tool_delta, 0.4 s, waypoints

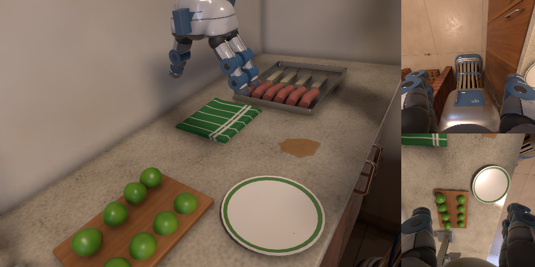R -8 150 417, 0 100 0, 78 0 -63, 115, tips 0 -72 116, 15 70 117, -15 70 117. L 287 198 24, 0 100 0, -78 0 63, 115, tips 0 72 116, 15 -71 117, -15 -71 117. Camera 1318, -7 53 84, 99 13 0

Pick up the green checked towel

R510493506500500507500
